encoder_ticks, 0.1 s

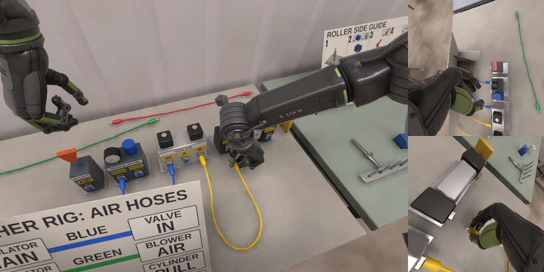R joints 100 22 -124 109 -98 76 -18, 404 -106 61, -9 30 -95, 27 -91 -31, 10, tips 13 33 125, 23 57 125, 5 58 126, -10 43 55, -22 42 51. L joints 131 54 -110 116 -59 102 20, 374 239 327, 36 -29 -89, 69 -55 46, 26, tips 15 -26 124, 24 -67 125, 6 -67 125, -10 -40 66, -21 -39 59. Torso joints 458. Base. Camera 98 1 599, 61 -1 -79, -2 -100 0
3182,2293,633,3293,931,2912,1839,10,13,33,125,23,57,125,5,58,126,-10,43,55,-22,42,51,3541,2661,800,3365,1374,3207,2280,26,15,-26,124,24,-67,125,6,-67,125,-10,-40,66,-21,-39,59,458,0,0,2048

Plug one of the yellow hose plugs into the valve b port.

3177,2289,631,3291,926,2909,1838,0,15,61,114,21,44,119,5,44,119,-11,44,55,-21,42,51,3544,2666,801,3362,1374,3212,2276,26,15,-27,124,24,-68,126,6,-67,125,-10,-40,66,-21,-39,59,458,0,0,2048
